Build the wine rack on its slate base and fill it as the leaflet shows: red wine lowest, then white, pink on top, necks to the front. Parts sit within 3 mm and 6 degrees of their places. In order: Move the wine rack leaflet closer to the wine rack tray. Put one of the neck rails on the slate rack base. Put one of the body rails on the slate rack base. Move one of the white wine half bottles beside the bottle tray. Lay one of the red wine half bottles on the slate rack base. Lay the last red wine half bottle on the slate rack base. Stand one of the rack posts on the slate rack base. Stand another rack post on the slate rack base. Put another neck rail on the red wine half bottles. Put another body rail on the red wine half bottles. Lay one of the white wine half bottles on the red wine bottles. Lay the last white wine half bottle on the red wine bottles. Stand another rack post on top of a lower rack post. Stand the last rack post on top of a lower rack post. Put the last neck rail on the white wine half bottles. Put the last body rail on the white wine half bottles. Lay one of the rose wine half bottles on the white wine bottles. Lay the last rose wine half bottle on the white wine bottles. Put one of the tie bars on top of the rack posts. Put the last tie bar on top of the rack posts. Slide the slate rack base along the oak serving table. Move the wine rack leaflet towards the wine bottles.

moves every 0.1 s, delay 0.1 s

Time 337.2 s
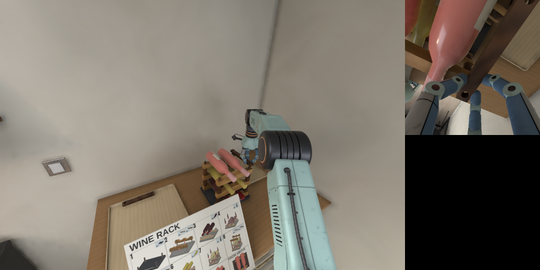C526 R563621419502600501589498545025t500483650i516515651m484515650e551551333

R499504499502501500500
R499505499
R500505500
R500506500
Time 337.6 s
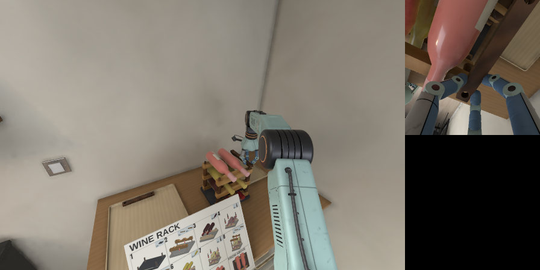C526 R562622419502600502590497544025t500483650i516515651m484515650e550549332

R500505500
R500505500
R500506500
R500506500
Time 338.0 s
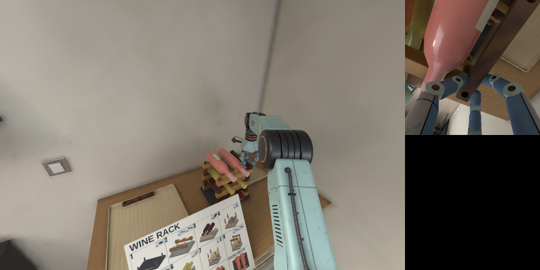C526 R562625419502600503590497544025t500483650i516515651m484515650e550550332

R500504500
R500502500
hold
hold
Rt500512495i500495499m500495499
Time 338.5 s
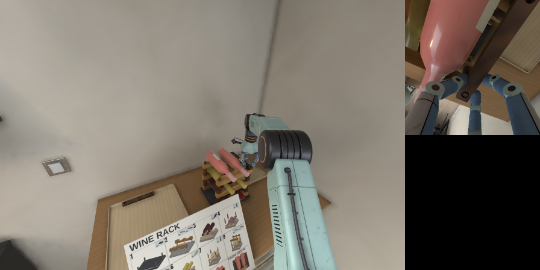C526 R562626419502600503590497544025t500483650i516515651m484515650e550550332

Rt500490497i511507500m489507500
Ri510506499m490505499
Rt500490497i510505499m490504499
Rt500490499i510503499m490503499
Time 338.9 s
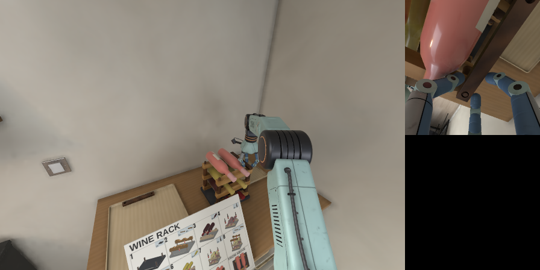C526 R562626419502600503590497544041t500476648i524520650m477520649e550550332

Rt500498500i506499498m494500499
Rt500503501i504498498m496498499
Rt500509500i501498498
Rt500507500i500498499m499498499
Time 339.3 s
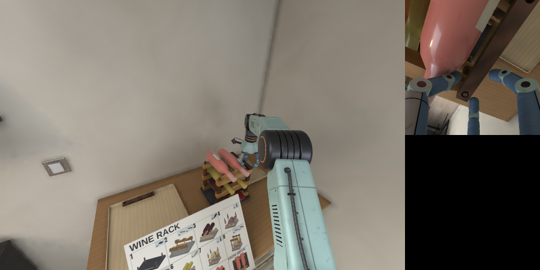C526 R562626419502600503590497544050t500473647i530519648m470520648e550550332

Rt500503499i500499499
Rm499499499
hold
Rt500499500
hold
R500494500
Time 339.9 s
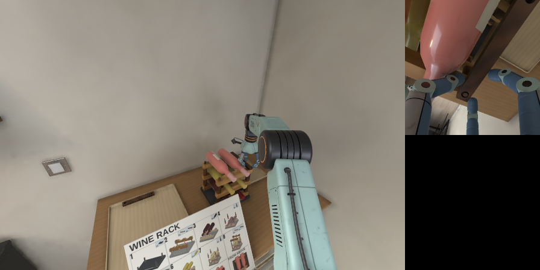C526 R562626419502600503590497544047t500477647i530518647m469518647e550550332

R499486500500499500500
R494477499500496500500
R487472499500492500500
R474473499500483500500
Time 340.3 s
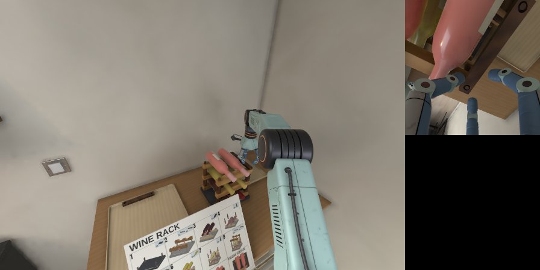C526 R560619419502600503588497548047t500477647i530518647m469518647e550549331

R464478498500473500500
R462483498499468499500
R464488498499466499500
R468493498500466500500
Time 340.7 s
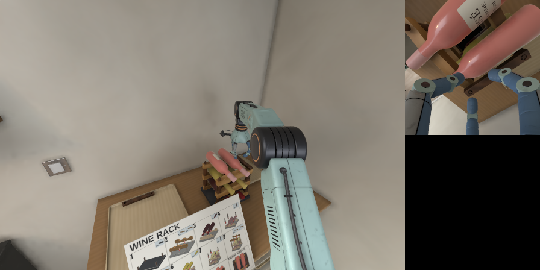C526 R548611418502600503567497574047t500477647i530518647m469518647e544546329

R471495498500465500500
R472497498500466499500
R471499498500465499500
R471501498500466500500
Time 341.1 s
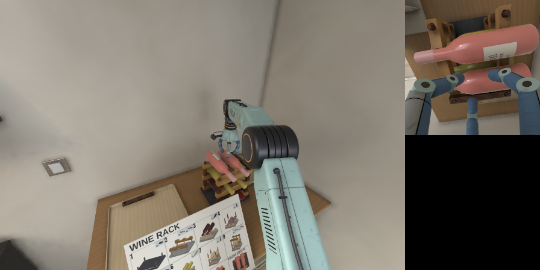C526 R533608417501600504514496599047t500477647i530518647m469518647e538545328

R471502498500466500500
R471503497500466499500
R472504497500466499500
R472505497500466499500
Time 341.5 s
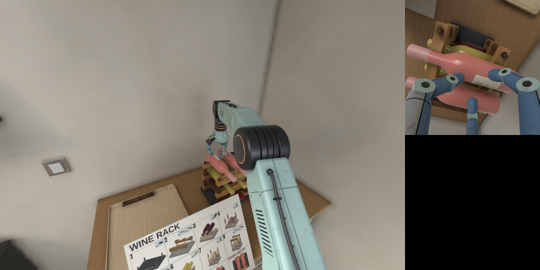C526 R520609416500600504463496593047t500477647i530518647m469518647e533545327

R472507498500466499500
R471508498500466499500
R471509499500466499500
R471510499500465499500
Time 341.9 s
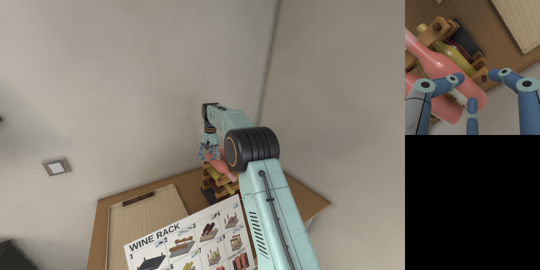C526 R508612415500600504422497563047t500477647i530518647m469518647e528547328

R472511499500465499500
R473512498501466500500
R473514497501466500500
R473515498501466499500
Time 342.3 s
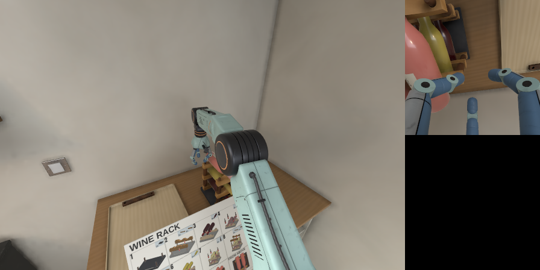C526 R496617414499600504401498515047t500477647i530518647m469518647e523549328

R473515499501466499500
R473515499501466499500
R474516498501466499500
R474517498501465499500
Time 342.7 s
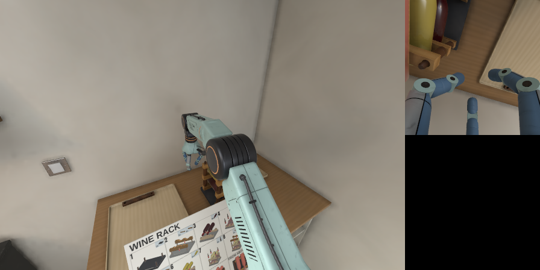C526 R485623414499600505404500471047t500477647i530518647m469518647e517553330

R474517498501466499500
R475519498501466498500
R475520498501466498500
R475520499501466499500
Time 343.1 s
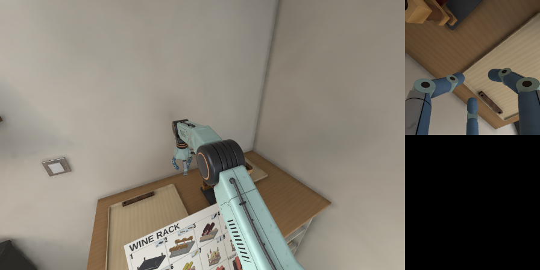C526 R473632413499600505437503423047t500477647i530518647m469518647e511558331

R475521498501466499500
R476524498501466499500
R474526498502465499500
R471532499502467499500
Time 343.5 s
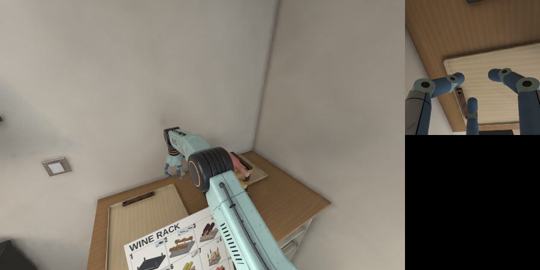C526 R462642412498600505484505401047t500477647i530518647m469518647e505565333

R469536498501469499500
R471538498501476499500
R474536497501483499500
R481532498501491500500
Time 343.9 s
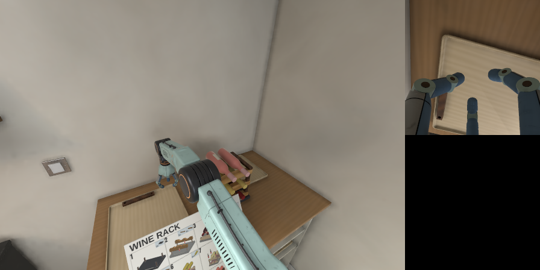C526 R449657411497600506525506403047t500477647i530518647m469518647e498578335

R487526499501496501500
R493518500
R497511500500500500500
R499505500
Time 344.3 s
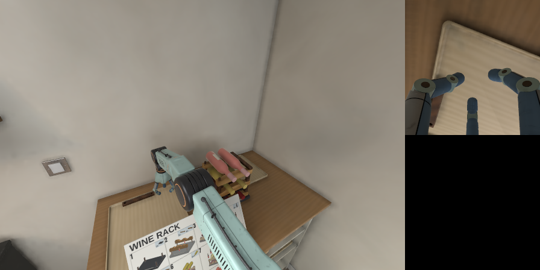C526 R444667410497600506531507405047t500477647i530518647m469518647e494587336

R500502500
hold
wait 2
B500503500
B500508500
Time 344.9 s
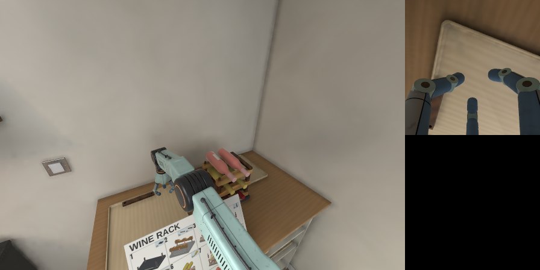C526 R444668410497600506531507405047t500477647i530518647m469518647e493588336

B500515500
B499522500
B499527500
B499530500
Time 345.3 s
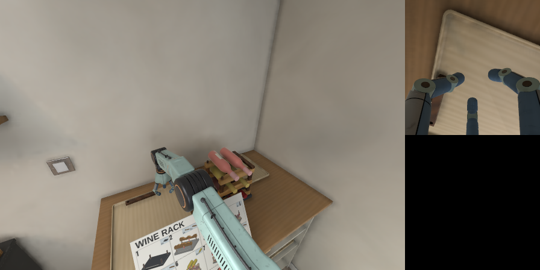C526 R444668410497600506530507405047t500477647i530518647m469518647e493588335

B499533500
B499535500
B500536501
B500534501
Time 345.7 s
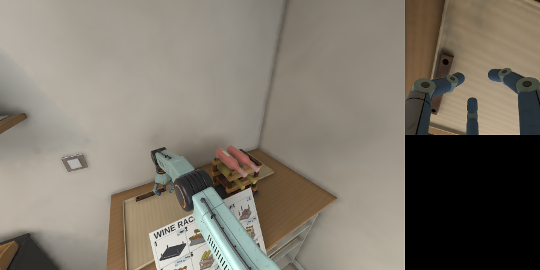C526 R444668410497600506530507405047t500477647i530518647m469518647e493588336

B499531500
B499529500
B499525500
B500519500
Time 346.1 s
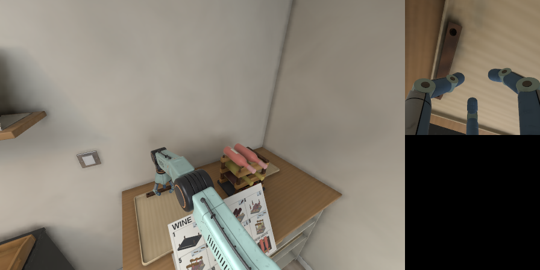C526 R444668410497600506530507405047t500477647i530518647m469518647e492588335

B500513500
B500507500
hold
hold
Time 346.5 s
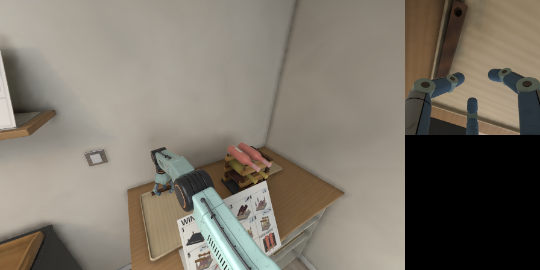C526 R444668410497600506530507405047t500477647i530518647m469518647e494588336

hold
hold
hold
R500499500
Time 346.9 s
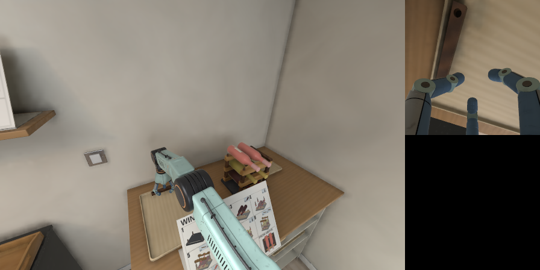C526 R444668410497600506530507405047t500477647i530518647m469518647e493588336

R500499501
R500502501
R500505500
hold
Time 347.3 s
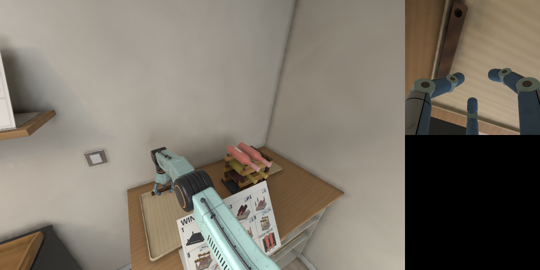C526 R444668411497600506530507405047t500477647i530518647m469518647e493589336

R500501500
hold
hold
R500506500t500482500i505502500m496503500
R500512500t500470500i515508500m485509500
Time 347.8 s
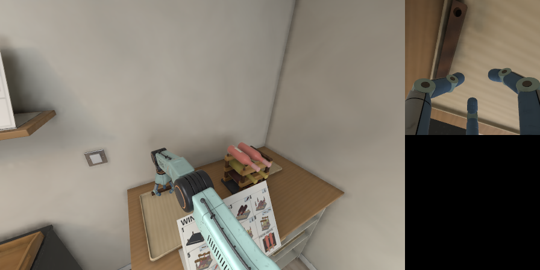C526 R444669411497600506530507405047t500477647i530518647m469518647e493589336

R500516500t500461500i525514500m476514500
R500515501t500461499i531518499m469518499
R501514500t500471500i527516499m473515499
R501511500t500483500i519511499m481511499
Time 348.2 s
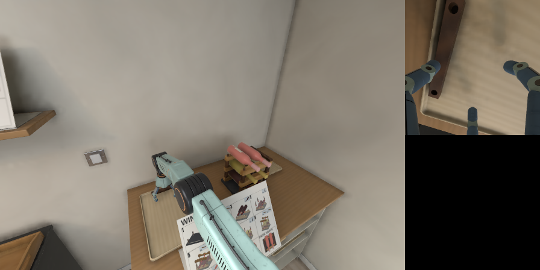C526 R444676411497600506531507405118t500432647i557533648m443533648e493592336

R500508500t500492500
R500507500t500494499
R501506498t500496499
R502504496t500499500
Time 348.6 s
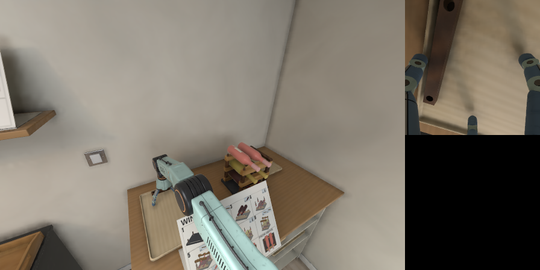C526 R444679411497600506530507405142t500419647i571541647m429541646e493594337

R504502492t500501500
R506501489
R507500487
R507500486t500501500
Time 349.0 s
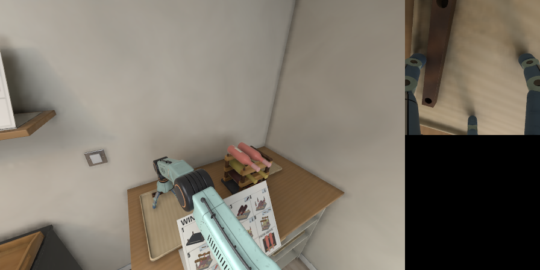C526 R447680407497600506530507405142t500417646i571541647m429541647e493588336

R507500486
R507500487
R507499487
R507500486
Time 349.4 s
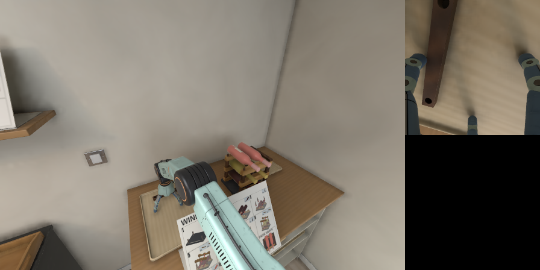C526 R449680402497600506530507405142t500418646i571541647m429541647e495579333

R507500486
R507500486
R507500487
R506500489
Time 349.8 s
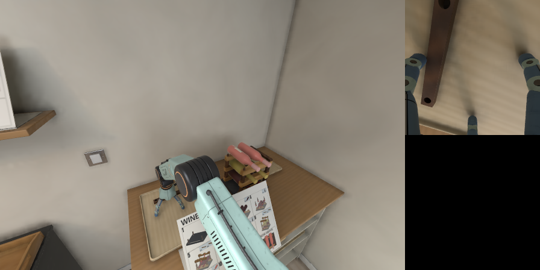C526 R453680395497600507531507405142t500418646i571541647m429541647e496572331

R504499493
R502500495
hold
hold
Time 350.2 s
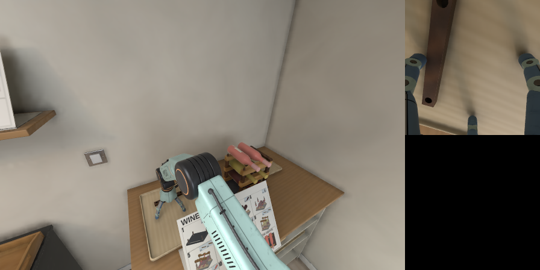C526 R454680392497600506531507405142t500418646i571541647m429541647e497568329

hold
R499494501
R498487503500502500500
R498483504500507501500
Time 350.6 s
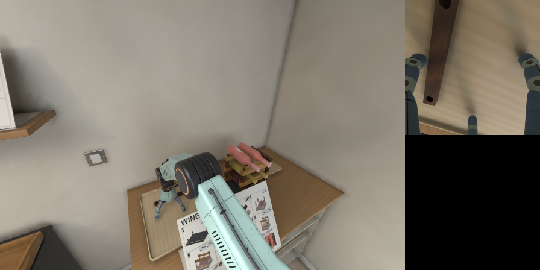C526 R454679392497600506530507405142t500418646i571541647m429541647e497568329

R497484504499513501500
R497486504499522502500
R496487504499529502500
R495489504499533502500
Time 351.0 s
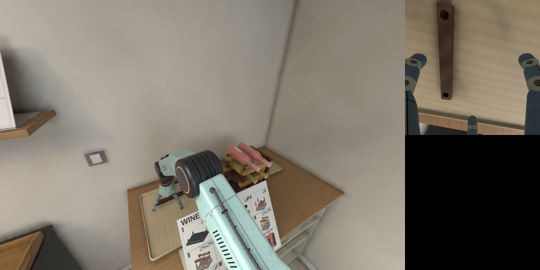C526 R453672394496600506505506400142t500418646i571541647m429541647e498565328

R495491504499534502500
R495492503499534502500
R494492503499534503500
R494492504499535503500
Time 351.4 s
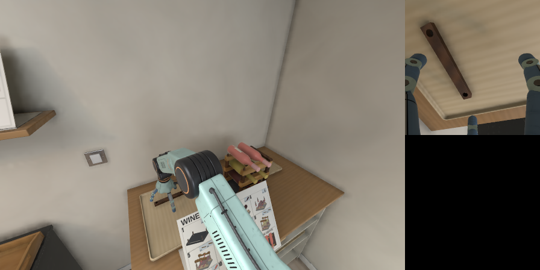C526 R451668395496600507461505408142t500418646i571541647m429541647e497565328

R494493504499535502500
R494493504499535502500
R494494504499534503500
R494493504499534503500
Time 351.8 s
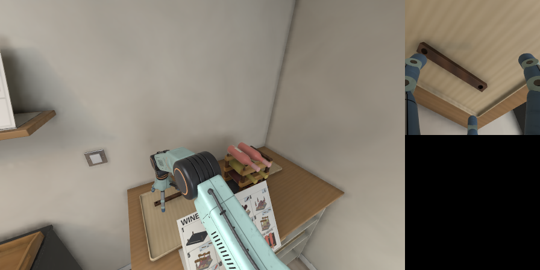C526 R448665397496600507420501441142t500418646i571541647m429541647e496566328

R494494503499535502500
R493493504499535503500
R493493504499534503500
R494492504498535503500
